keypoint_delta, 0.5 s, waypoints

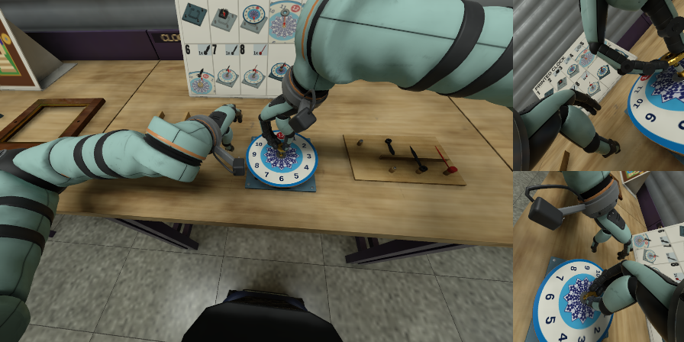R 39 267 237, 20 97 -13, -73 24 64, 9, tips 13 28 104, 19 48 104, 5 51 105. L -64 291 298, 9 91 39, -21 40 -89, 60, tips 13 -3 104, 18 -75 105, 4 -75 105. Base. Camera 331, -3 84 54, 100 4 0

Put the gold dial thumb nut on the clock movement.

R500504500494502505506498495t501516494i499495499m500492497 L500499500499502496501499504t500500500i500500500m500501500 B500500500
